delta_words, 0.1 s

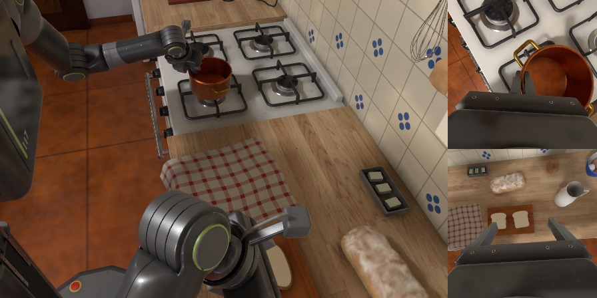R 71 490 206, 52 85 12, 23 0 -97, 110. L -107 777 1068, 20 85 49, 93 -1 -36, 5. Camera 1766, 0 74 67, 100 0 0

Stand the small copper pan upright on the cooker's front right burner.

R right 0 tipaway 0 L up 2 near 1 tipright 1 close 5
